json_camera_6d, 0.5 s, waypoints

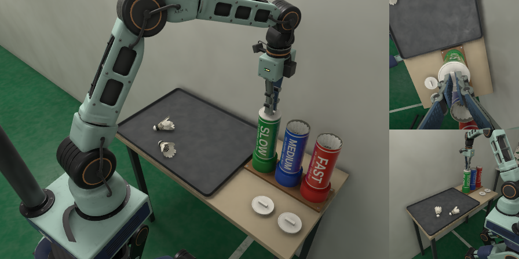R 235 -69 928, 6 75 66, 69 -51 52, 9. Camera 845, -6 -75 -66
{"arm": {"position": [0.235, -0.069, 0.928], "rotation": [-0.726, -0.417, 0.547, 0.685, -0.510, 0.520], "gripper": 0.009}}

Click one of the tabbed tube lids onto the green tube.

{"arm": {"position": [0.235, -0.069, 0.929], "rotation": [-0.735, -0.409, 0.540, 0.675, -0.517, 0.527], "gripper": 0.030}}
